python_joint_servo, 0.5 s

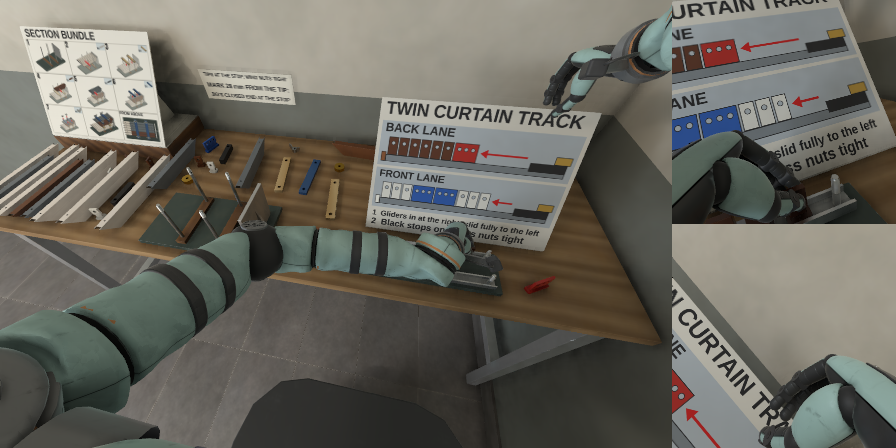R joints 73 63 -38 94 85 -89 64, 621 -254 312, 21 2 -98, 97 9 21, 16, tips 12 25 104, 18 54 105, 4 54 105. L joints 67 7 -73 80 26 -68 134, 495 -197 47, 14 -59 -79, -99 -7 -13, 0, tips 13 -34 105, 18 -46 105, 4 -46 105. Torso joints 265. Base. Head 12 46. Camera 125 14 546, 60 14 -78, 20 -98 -2
right.servo_j([1.281, 1.092, -0.662, 1.639, 1.475, -1.559, 1.113])
right.gripper.move(0.016)
right.move_thumb(0.012, 0.025, 0.104)
right.move_index(0.018, 0.054, 0.105)
right.move_middle(0.004, 0.054, 0.105)
left.servo_j([1.162, 0.123, -1.281, 1.402, 0.460, -1.190, 2.336])
left.gripper.move(0.000)
left.move_thumb(0.013, -0.034, 0.105)
left.move_index(0.018, -0.046, 0.105)
left.move_middle(0.004, -0.046, 0.105)
torso.move(0.265)
base.move(0.000, 0.000, 0.000)
head.move(0.201, 0.800)

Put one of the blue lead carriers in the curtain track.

right.gripper.move(0.015)
left.servo_j([1.143, 0.164, -1.276, 1.452, 0.460, -1.196, 2.331])
left.move_thumb(0.014, -0.043, 0.102)
left.move_index(0.017, -0.039, 0.103)
left.move_middle(0.004, -0.043, 0.104)
head.move(0.204, 0.799)
